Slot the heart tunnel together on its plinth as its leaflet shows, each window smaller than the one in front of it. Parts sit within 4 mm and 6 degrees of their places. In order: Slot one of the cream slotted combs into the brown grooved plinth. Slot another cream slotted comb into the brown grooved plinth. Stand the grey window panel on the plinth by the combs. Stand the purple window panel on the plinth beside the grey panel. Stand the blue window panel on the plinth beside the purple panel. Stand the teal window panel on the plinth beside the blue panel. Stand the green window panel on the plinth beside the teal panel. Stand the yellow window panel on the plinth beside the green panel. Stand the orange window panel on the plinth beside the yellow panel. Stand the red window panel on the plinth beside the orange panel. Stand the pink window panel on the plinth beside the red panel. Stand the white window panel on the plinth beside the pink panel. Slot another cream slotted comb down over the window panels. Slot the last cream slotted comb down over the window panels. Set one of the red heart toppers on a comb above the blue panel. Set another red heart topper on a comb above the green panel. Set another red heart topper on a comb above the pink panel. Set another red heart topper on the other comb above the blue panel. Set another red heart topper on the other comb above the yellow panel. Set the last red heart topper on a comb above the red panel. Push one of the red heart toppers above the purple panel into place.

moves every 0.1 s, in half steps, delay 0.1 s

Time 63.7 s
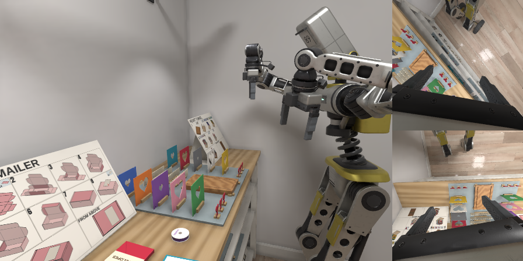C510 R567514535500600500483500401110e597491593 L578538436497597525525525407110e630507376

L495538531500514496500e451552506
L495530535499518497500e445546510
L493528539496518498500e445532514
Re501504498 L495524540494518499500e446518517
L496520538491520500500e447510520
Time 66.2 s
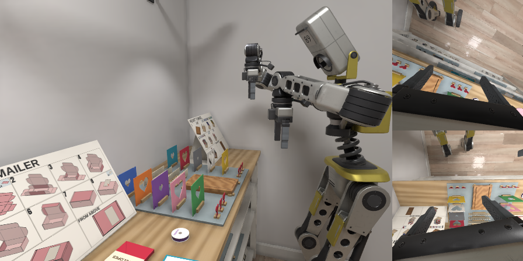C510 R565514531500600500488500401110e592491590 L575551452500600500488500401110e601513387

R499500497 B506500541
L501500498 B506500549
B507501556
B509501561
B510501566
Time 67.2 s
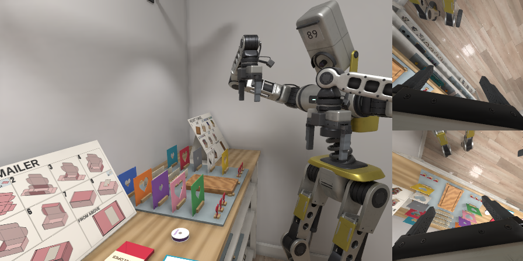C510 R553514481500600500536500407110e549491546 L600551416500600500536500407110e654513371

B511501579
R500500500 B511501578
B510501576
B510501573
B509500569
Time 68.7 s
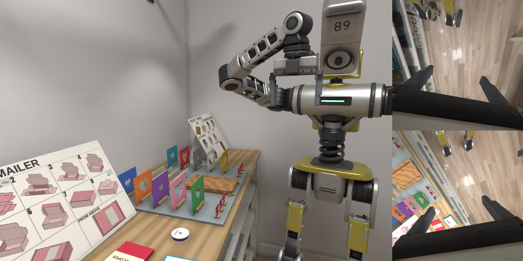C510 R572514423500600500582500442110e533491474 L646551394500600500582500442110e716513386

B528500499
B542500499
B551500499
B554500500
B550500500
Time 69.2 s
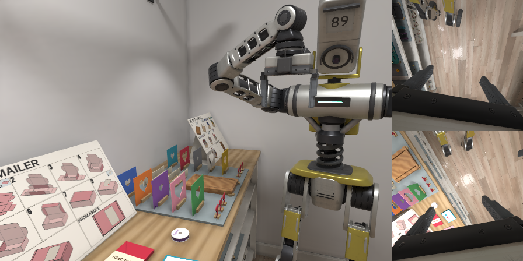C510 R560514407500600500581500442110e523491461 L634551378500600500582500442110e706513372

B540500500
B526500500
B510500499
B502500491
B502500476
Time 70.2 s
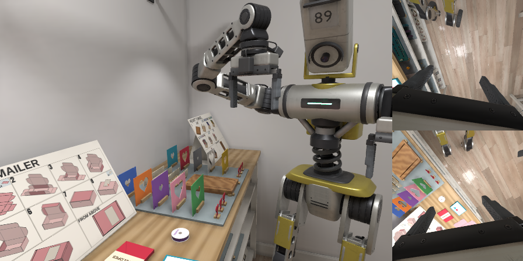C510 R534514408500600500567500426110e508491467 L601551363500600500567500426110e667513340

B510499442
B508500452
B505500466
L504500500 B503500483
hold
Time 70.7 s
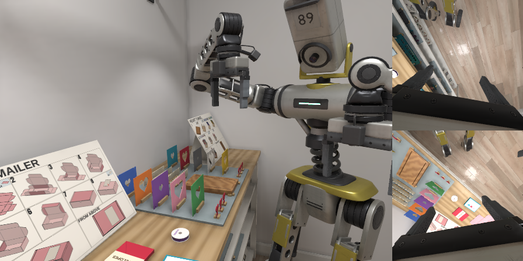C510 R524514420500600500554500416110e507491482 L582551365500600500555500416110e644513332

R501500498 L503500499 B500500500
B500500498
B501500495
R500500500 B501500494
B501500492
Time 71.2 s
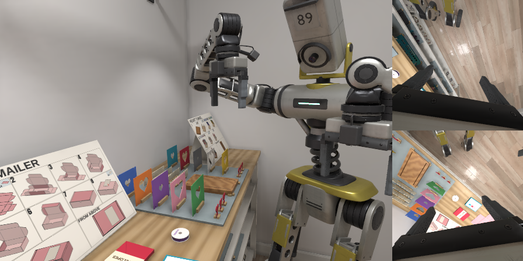C510 R523514420500600500553500416110e507491483 L581551366500600500554500416110e643513331

B501500491
B502500490
B502500489
B502500487
B502500486
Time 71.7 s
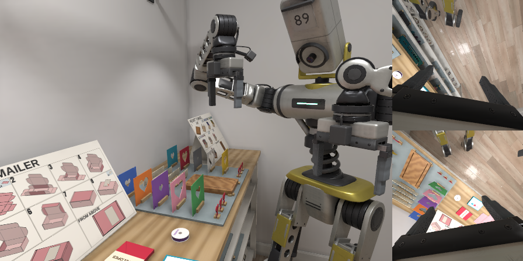C510 R521514424500600500550500413110e507491487 L577551367500600500550500414110e636513330

B502500486
B503500485
B503500484
B503500484
B502500484
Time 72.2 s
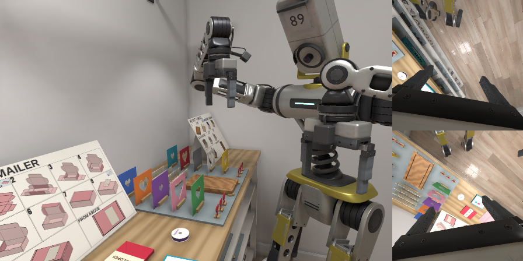C510 R518514429500600500545500411110e508491493 L570551368500600500545500411110e627513328

B503500483
B503500482
B503500483
B503500483
B503500483
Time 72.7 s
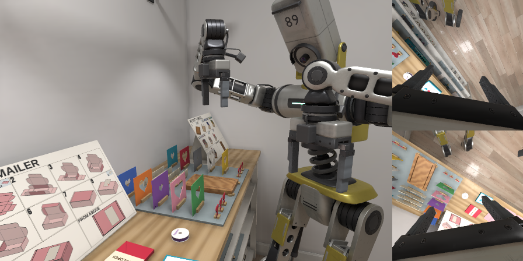C510 R515514434500600500539500408110e509491499 L563551371500600500539500408110e617513327

B502500483
B502500484
B503500485
B503500485
B502500486
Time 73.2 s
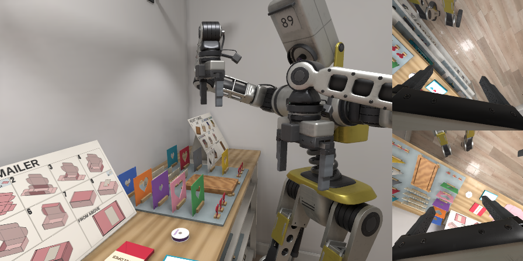C510 R512514440500600500533500406110e510491505 L556551374500600500533500406110e608513326

B502500487
B502500488
B502500489
B501500491
B501500492
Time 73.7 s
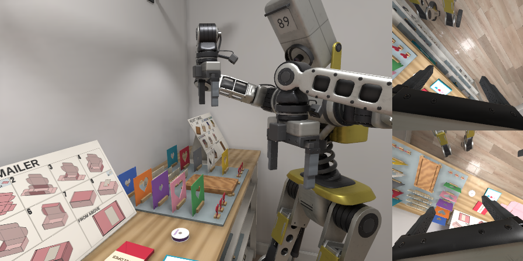C510 R510514444500600500529500404110e512491509 L551551376500600500529500404110e601513326

B501500493
B501500495
B501500496
hold
hold
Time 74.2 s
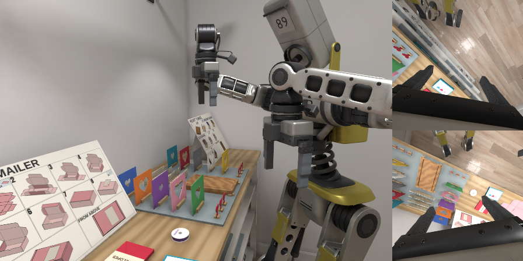C510 R510514446500600500527500404110e512491511 L550551377500600500527500404110e598513326

hold
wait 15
R497504505500504500460
R493510510500510500460e503494517
R491514516500516500460e507488528
R488518521500520500460e509486533
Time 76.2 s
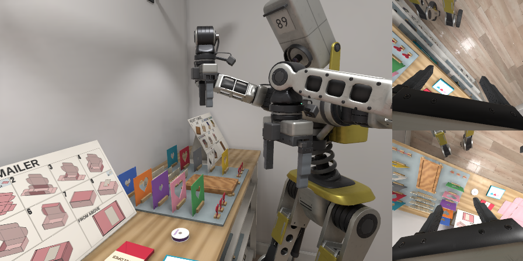C510 R508516448500600500520500402070e513490514 L550551377500600500527500404110e598513326

R486524526500526500460e510488540
R483530532500530500460e511492543
R484532535500532500483e513494543
R482532534500534500500
R482532534500534500500
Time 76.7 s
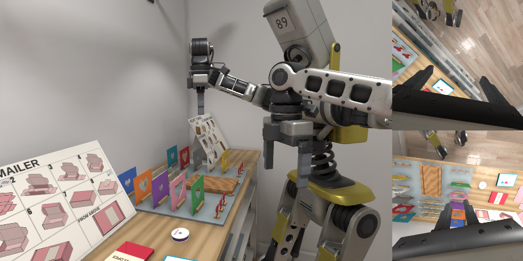C510 R504524456500600500491500400024e516488525 L550551377500600500527500404110e598513326

R481534536500532500500
R481532536500532500500
R483532536500532500500
R483532536500534500500
R484532535500534500500
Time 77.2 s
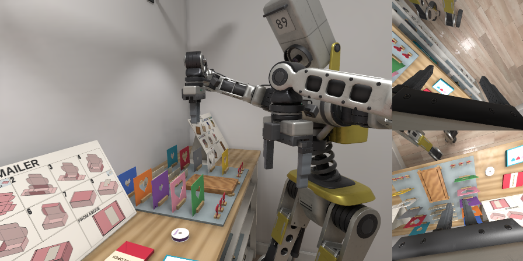C510 R499532465500600500464500407024e517492533 L550551377500600500527500404110e598513326

R480532533500532500500
R480532533500532500500e510510527
R482534534500532500500
R481532536500532500500
R481532536500534500500
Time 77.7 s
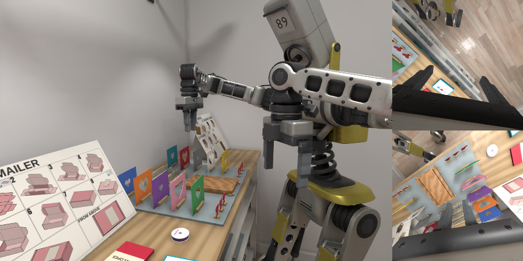C510 R494542476501600500434500425024e520498542 L550551377500600500527500404110e598513326

R479530536502534501500
R480530535500532500500
R480532533500532500500
R482534534500532500500
R482534534500532500500
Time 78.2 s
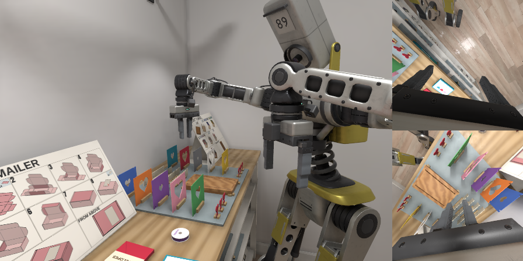C510 R488551486501600500414500450024e523502549 L550551377500600500527500404110e599513326

R482532534500534500500
R482532534502534501500
R484534535502532501500
R484534535499532502500
R486536535499532502500
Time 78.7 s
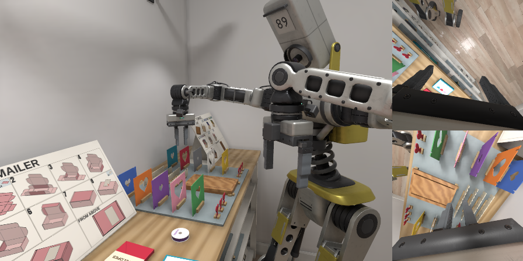C510 R484561495500600500402500480024e526506554 L550551377500600500527500404110e599513326

R487538538500534500500
R491540538500534500500
R494540537500532500500
R494544537500532500500
R494548537500532500500
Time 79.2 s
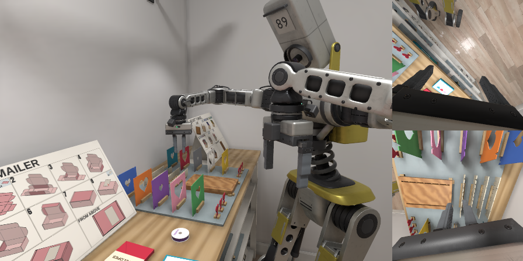C510 R481572505500600500401500512024e529511558 L550551377500600500527500404110e598513326

R494560537500532500500
R495572535500530500500
R496582527500522500500
R497584516500512500500
R497572507501506503500
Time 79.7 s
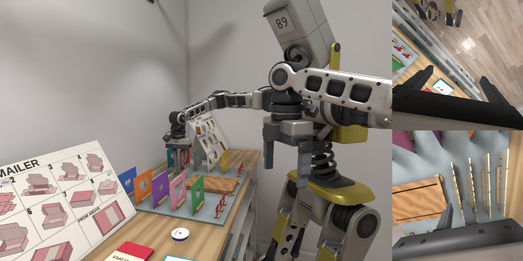C510 R480592514501600500406501534024e531517560 L550551377500600500527500404110e598513326

R499558502
R501546498e492508490
R501534498 Le500500500
R500522500
R502512501
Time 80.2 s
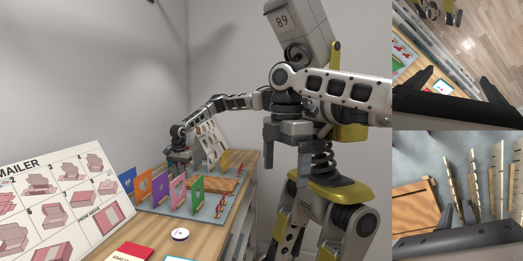C510 R480604514500600500406500535024e529521558 L550551377500600500527500404110e599513326

R500504500
R500502500
hold
hold
R498500499500498500476
hold
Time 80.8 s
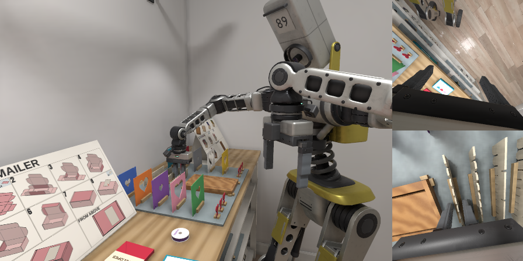C510 R480605514499600500406499535022e529521558 L550551377500600500527500404110e598513326

hold
R500500500
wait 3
R499496502
R499490502
R500480500
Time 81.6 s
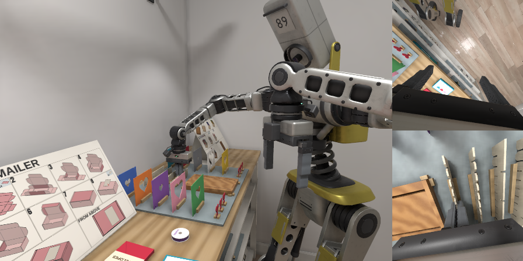C510 R479604514500600500406500535003e529521558 L550551377500600500527500404110e598513326

R500472500500500500500e501484503
R500462500
R502454501500498500500
R511450501500490500500
R522454501501478498500
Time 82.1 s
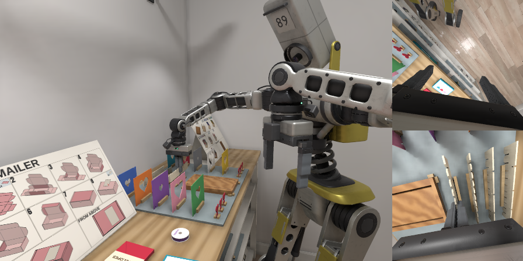C510 R480593514499600500405499531003e532517560 L550551377500600500527500404110e599513326

R527468499501472498500
R528484497500468500500
R528496497500468500500
R528498497498468499500
R529500498499468497500
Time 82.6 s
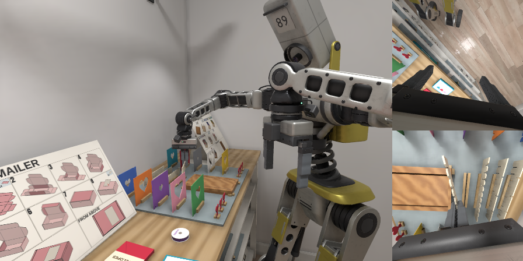C510 R488588513500600500400500502003e536516564 L550551377500600500527500404110e599513326

R531500499501466498500
R531502499500466500500
R529502498500468500500
R529500498500468500500
R529500498500468500500
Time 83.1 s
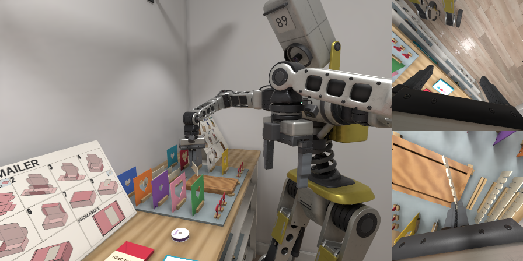C510 R496588513500600500404500470003e540516567 L550551377500600500527500404110e599513326

R529500498500468500500
R529500498500468500500
R529500498500468500500
R530500501501468498500
R530500501501468498500
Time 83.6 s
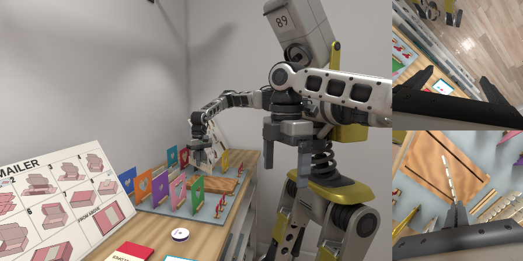C510 R505588513500600500418500442003e544516570 L550551377500600500527500404110e599513326

R530500501500468500500
R529500498500468500500
R529500498500468500500
R529500498500468500500
R529502498501468498500
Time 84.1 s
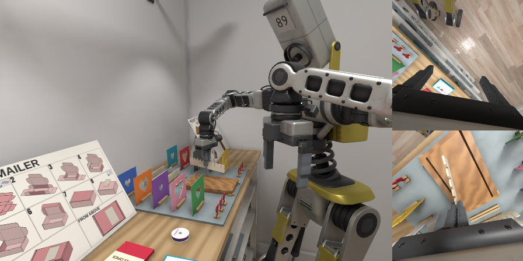C510 R513588512500600500440500420003e549516573 L550551377500600500527500404110e599513326

R529506498501468498500
R529512500498468499500
R524520500499474497500
R519526498501480498500
R512528499501488498500
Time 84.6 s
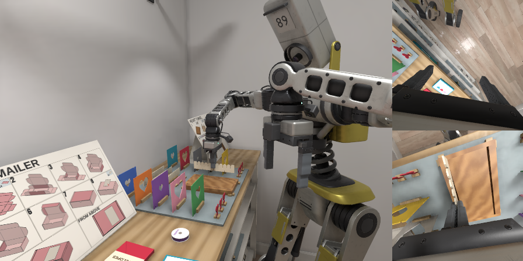C510 R520593512501600500463501407003e551517573 L550551377500600500527500404110e599513326

R505528498
R501520498498500499500
R500512500
R500504500498502499500
hold
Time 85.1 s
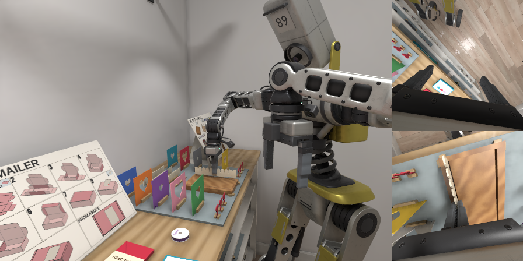C510 R521597512502600499465500406003e550518573 L550551377500600500527500404110e599513326

R500500500
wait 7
R498502499500498500500
R498506499
R500508500
R499508502
R499506502
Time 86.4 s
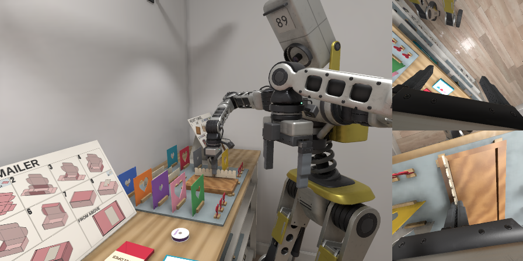C510 R520599512502600499465500406003e549518573 L550551377500600500527500404110e599513326

R500504500
R500504500
R500506500
hold
R497502501
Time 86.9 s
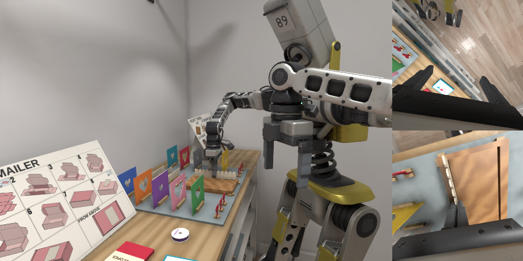C510 R520600512502600499465500406003e549518572 L550551377500600500527500404110e599513326

hold
R498502499
hold
R498502499501500503500
R500502500
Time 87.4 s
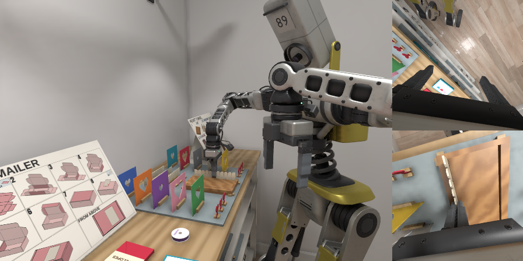C510 R520601512502600500465500406003e548518572 L550551377500600500527500404110e599513326

R500502500501500503500
R500504500
R500506500
R500506500
R500506500
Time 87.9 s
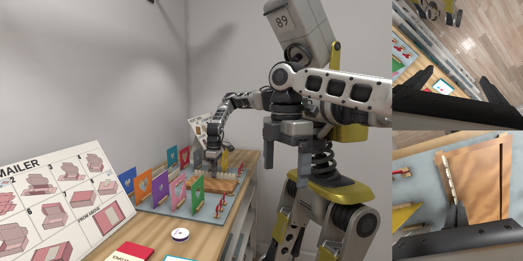C510 R520602512500600500465500406003e548519572 L550551377500600500527500404110e599513326

R501506498
R501504498
hold
hold
R500500500
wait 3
R500500500500500500521
hold
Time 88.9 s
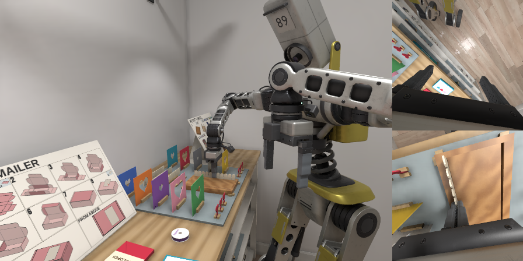C510 R520602512500600500465500406003e548519572 L550551377500600500527500404110e599513326

hold
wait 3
R500498500
R500494500
R499486497
R499472497
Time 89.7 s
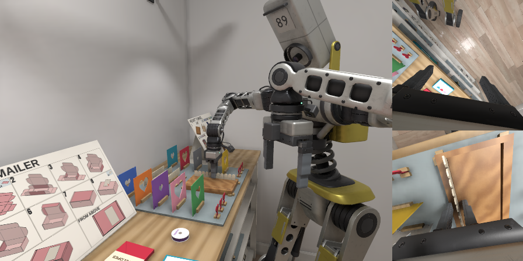C510 R520601512500600500465500406024e548519572 L550551377500600500527500404110e599512326

R496462500500502500500
R488460503500512500500
R477464503500522500500
R469478505500528500500
R464490506500530500500
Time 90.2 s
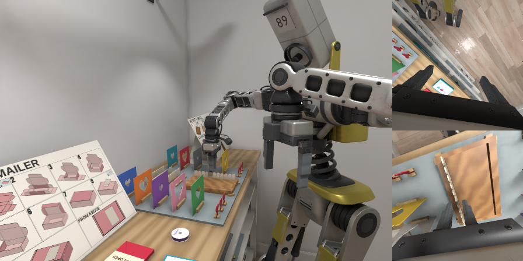C510 R516592512500600500454500411024e549517573 L550551377500600500527500404110e599513326

R465498504500530500500
R463502503500532500500
R465502504500532500500
R464500506500530500500
R464500506500532500500
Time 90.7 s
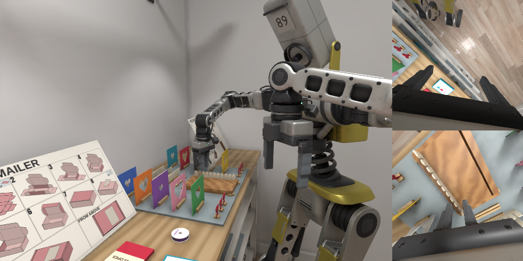C510 R506591514501600500430500429024e545517571 L550551377500600500527500404110e599513326

R465500504499532502500
R463500505499530502500
R463500505500530500500
R465500504500532500500
R465500504502532501500
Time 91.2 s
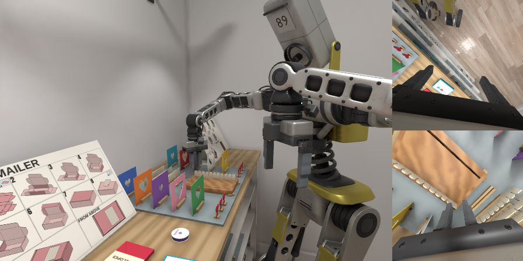C510 R496591515500600499412500453024e541518568 L550551377500600500527500404110e599512326

R465500504502532501500
R465500504500532500500e482494487
R465500504500530500500
R465500504499530502500
R466502502500532500500
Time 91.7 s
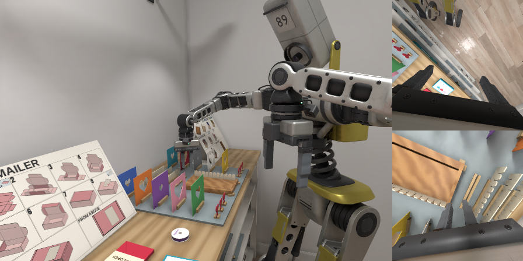C510 R486591516500600500402500482024e536518564 L550551377500600500527500404110e599512326

R464500501500532500500
R464500501500530500500
R463500503500530500500
R464500506500532500500
R464504506499532502500
